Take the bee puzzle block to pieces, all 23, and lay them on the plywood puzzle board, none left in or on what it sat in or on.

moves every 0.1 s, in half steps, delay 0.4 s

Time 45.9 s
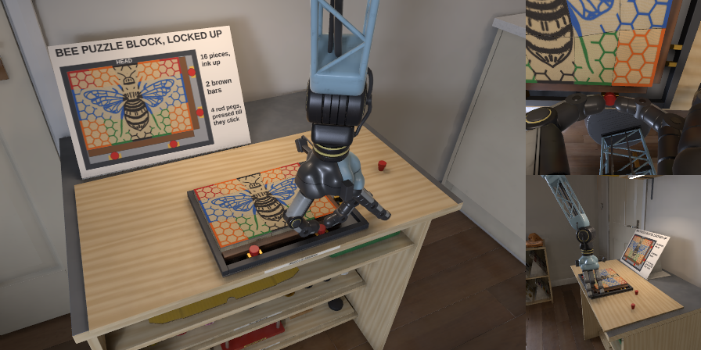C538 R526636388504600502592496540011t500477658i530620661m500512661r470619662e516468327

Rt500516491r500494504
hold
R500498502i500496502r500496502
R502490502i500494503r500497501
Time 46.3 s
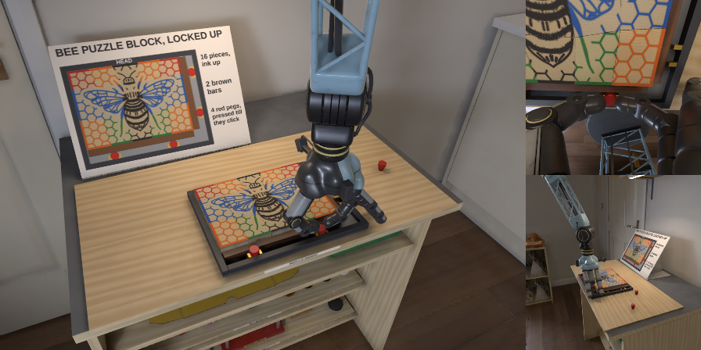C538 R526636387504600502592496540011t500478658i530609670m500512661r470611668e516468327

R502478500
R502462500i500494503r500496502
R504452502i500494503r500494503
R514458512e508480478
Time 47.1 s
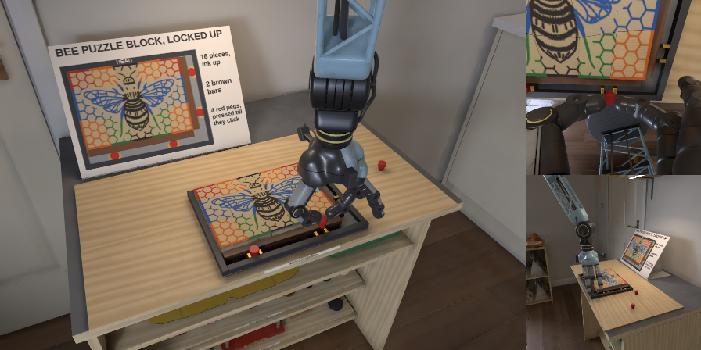C538 R527629388504600502592496540010t500478659i530599675m500511662r470599675e518464323

R584502580
R584500580
R586502580
R582500582502500500500e534524562
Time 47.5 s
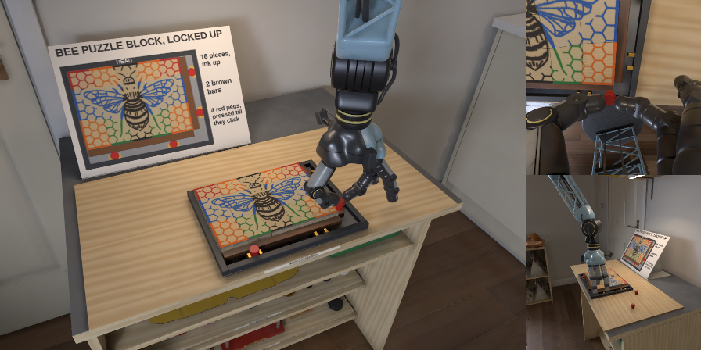C538 R537626398504600502592496540010t500478659i530595676m500511662r470595676e522464328

R578500582
R578500580
R580504574
R556526552
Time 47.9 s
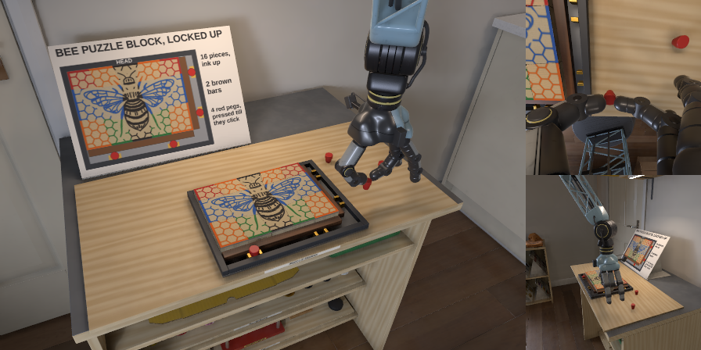C538 R554627415504600501592496540010t500478659i530595676m500511662r470594677e530467342

R526548526
R504552506
R498538500
R500518500
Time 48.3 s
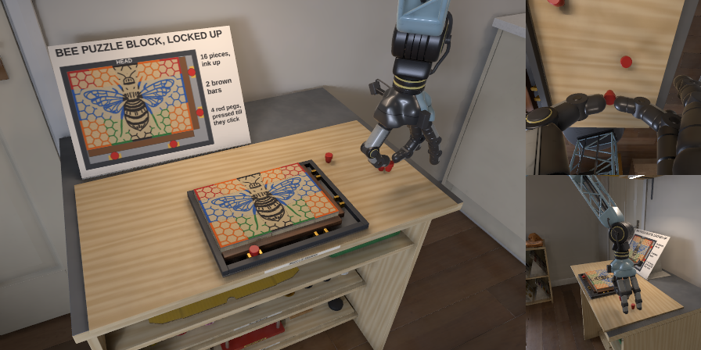C538 R570627430504600502592496540010t500478659i530595676m500511662r470594676e537473354

hold
R498500500
hold
hold
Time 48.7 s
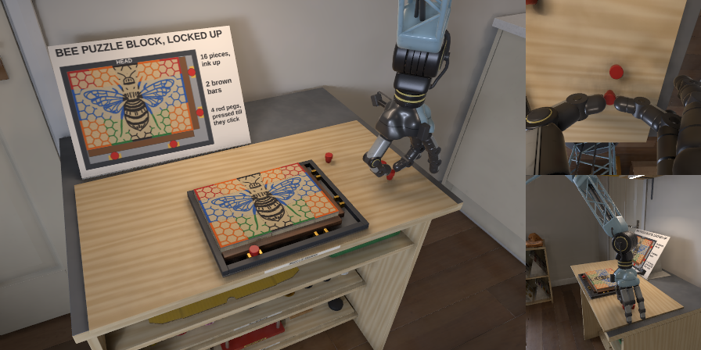C538 R571636432504600502592496540010t500478659i530595676m500511662r470594676e539479361

hold
R502500500t500513493m500481487
R502502500t500504498m500493496
Rt500499500m500500501
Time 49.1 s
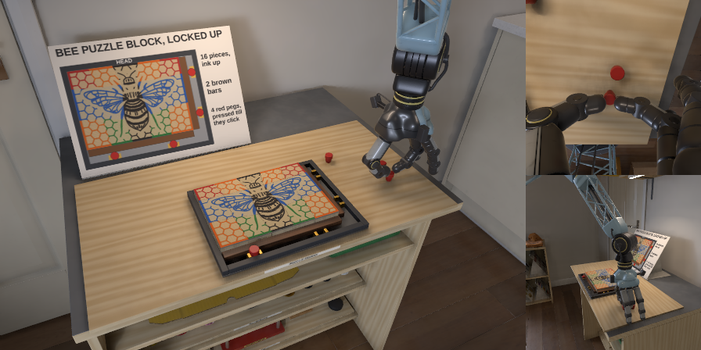C538 R571637432504600502592496540010t500478659i530595676m500511662r470594676e539479362

Rm500501500
Rt500499500
R500498500t500498500m500502500
R500478498t500497499i500514493m500507499r500514493
R496460494t500495499i500517491m500510498r500520489
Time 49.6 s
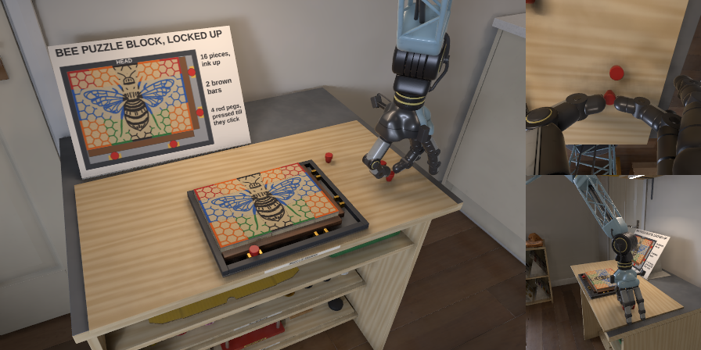C538 R571637432504600502592496540011t500477659i530595676m500511662r470594676e539479362

R474452480500502500500t500493499i500517490m500512498r500523486
R448462462t500494500i500516489r500515489
R422478448500504500500t500497500i500513490m500505500r500511491e448478440
R410492438500506498500t500500499i500509492e440486438
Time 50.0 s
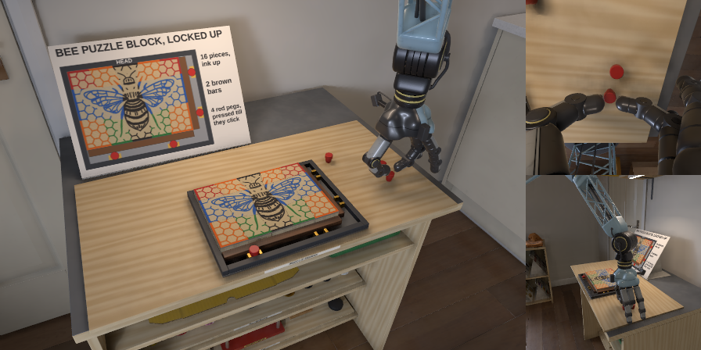C538 R571634432504600502592496540017t500475659i530602673m500515661r470601673e539479361

R404500432498506498500t500502500i500504496e442490436
R406500430498506500500i500503497r500503497e448488436
R408502428500506500500i500503497r500505496
R406504428500506500500t500501500
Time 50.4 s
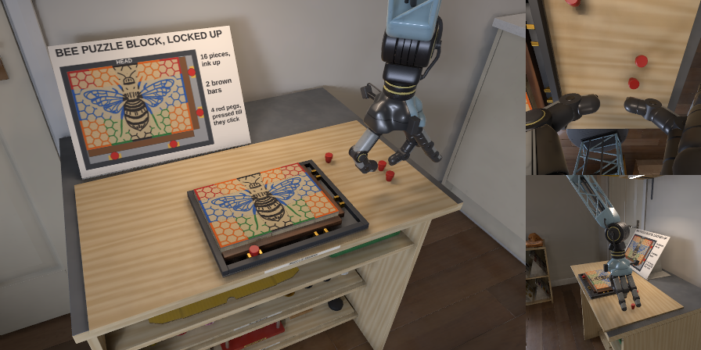C538 R560628424504600503593496537032t500470658i530621660m500525660r470619662e534472352

R404502430498506500500i500503497
R406498432498506500500i500503497r500504496
R406496430500506500500i500503497
R406500426500504500500r500503497
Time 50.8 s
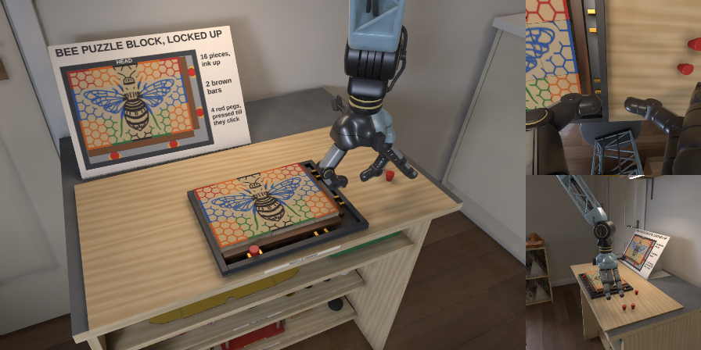C538 R541628410504600503594495533031t500471658i530619662m500525660r470620661e523470338

R406500428498504502500r500504496
R406500432498506502500i500506495e460506428
R406500432500506500500i500506495
R408504432500506500500
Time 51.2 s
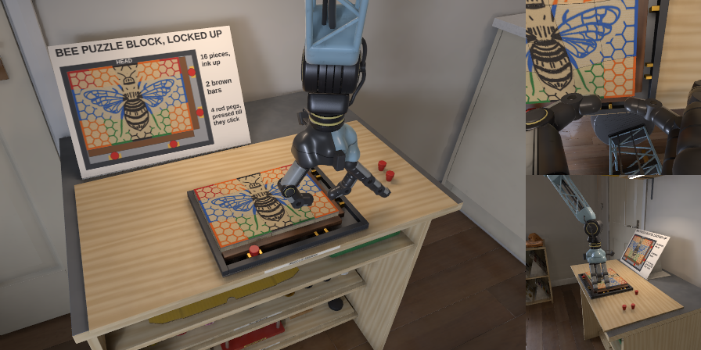C538 R522628396505600502596495529031t500472658i530616664m500525660r470622660e514468324

R424518444500504500500i500505496
R446532460i500505496
R472542478i500505496
R490538492500502502500i500504496
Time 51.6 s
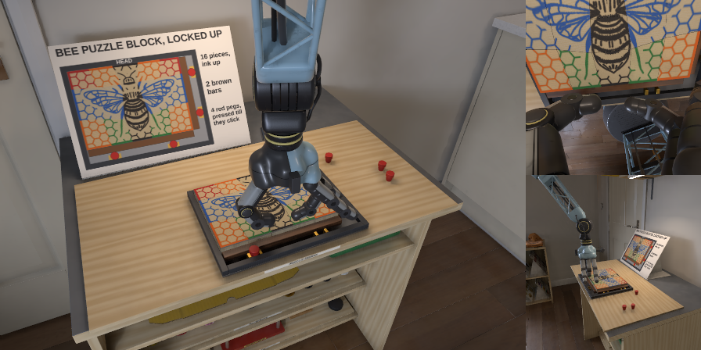C538 R504628381505600502597495525031t500472658i530618663m500525660r470622660e506469309

R500522500
Ri500503497
R500500500i500505496
hold
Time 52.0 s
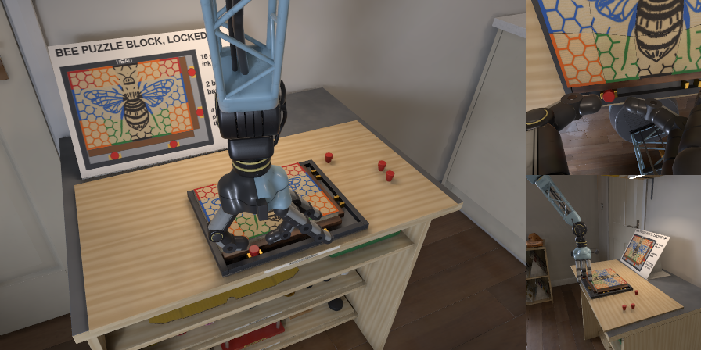C538 R494634374505600502597495524031t500472658i530623659m500525660r470622660e500473302

Ri500503497
hold
Rt500502500m500498500r500503497
Rt500505500m500495500
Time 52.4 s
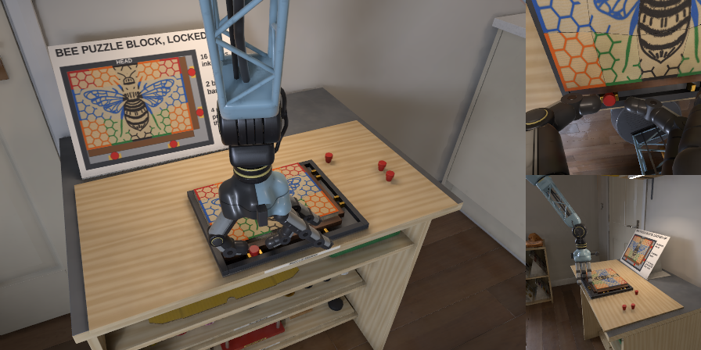C538 R494636374504600502597495523031t500472658i530624658m500525660r470622660e500475303

hold
Rt500504500m500495500
Rt500499500m500495500
Rt500498500m500495500
Rm500495500
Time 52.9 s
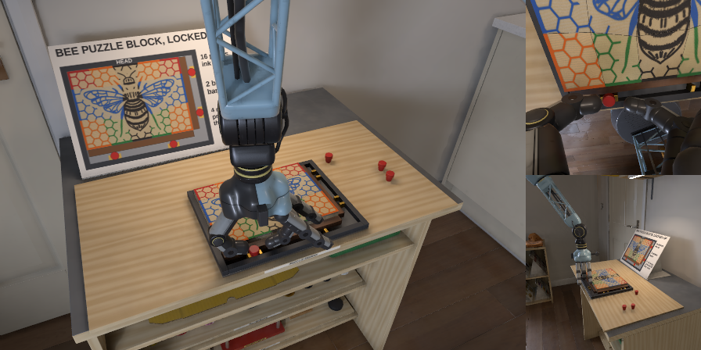C538 R494636374504600502597496523027t500473658i530625656m500524660r470621660e500475304

Rm500495500
Rm500495500
Rm500495500
Rm500495500
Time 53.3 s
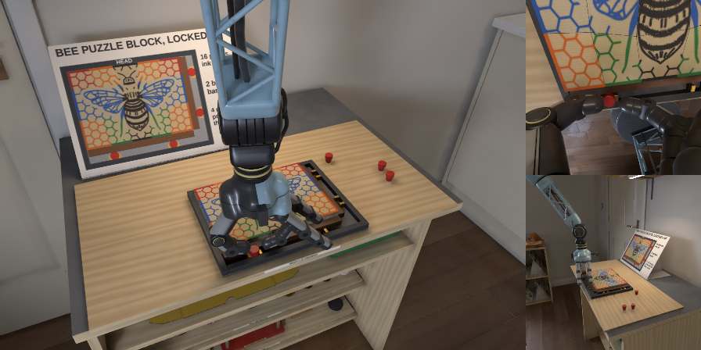C538 R494636374504600502597496523020t500475658i530625656m500517660r470621660e500475304

Rm500495500
Rt500506498i500498502m500495497r500503497
Rt500511496i500493506m500488492r500499500
Rt500516493i500493506m500481486r500496503
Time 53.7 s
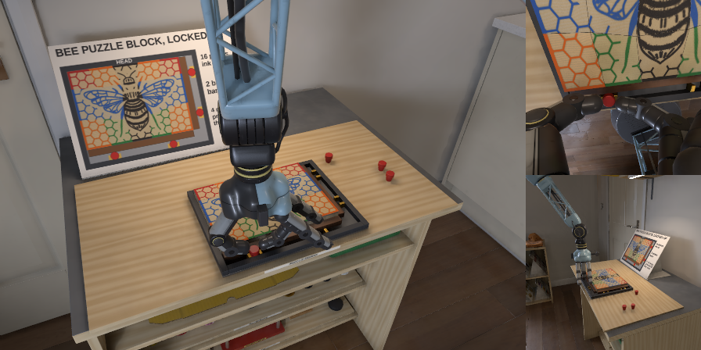C538 R494636374504600502597496523015t500474658i530625656m500512660r470621660e500475304

Rt500516492i500492506m500478484r500494504
Rt500517492i500492506m500476484r500495503
Ri500492506m500476483r500497502
Ri500492505
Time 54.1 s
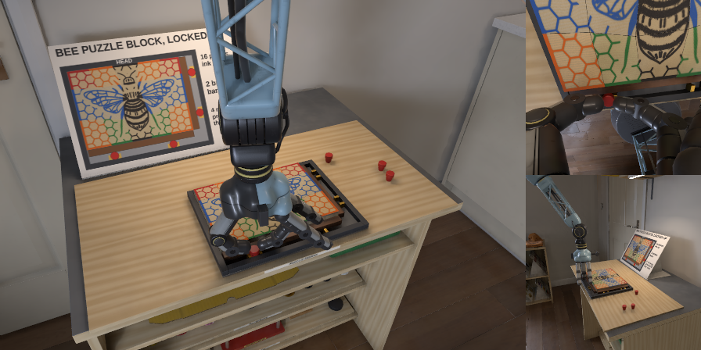C538 R494636374504600502597496523011t500476658i530623658m500510660r470619662e500475304

Ri500492505r500502499
Ri500492505
Ri500492505
R500496500i500492505r500501499
